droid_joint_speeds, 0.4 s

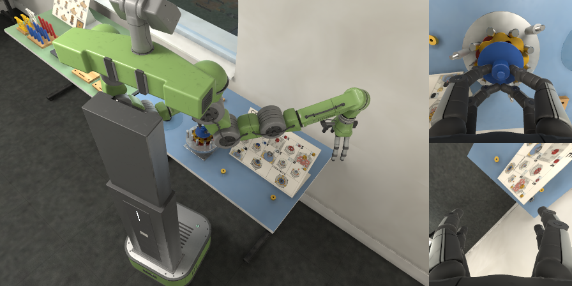R joints 57 26 64 25 114 155 27, 372 -648 429, 0 0 -100, 87 49 0, 126, tips 18 -74 147, 18 74 147, -18 74 147, -18 -74 147. L joints -34 -6 34 68 140 118 63, 416 -28 143, 0 0 -100, 36 93 0, 24, tips 18 20 147, 18 -20 147, -18 -7 142, -18 7 142. Torso joints 840. Base. Camera -619 -558 1462, 57 26 -78, 46 -89 4

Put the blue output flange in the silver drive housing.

[0.00, 0.00, 0.00, 0.00, 0.00, 0.00, 0.00, 0.00, 0.000, 0.000, 0.000, 0.000, 0.000, 0.000, 0.000, 0.000, 0.000, 0.000, 0.000, 0.000, 0.00, 0.03, -0.06, -0.03, 0.05, -0.09, 0.05, 0.93, 0.000, 0.000, 0.000, 0.000, 0.003, -0.002, 0.000, 0.000, 0.000, 0.000, -0.004, -0.001, 0.000, 0.000, 0.000, 0.000]
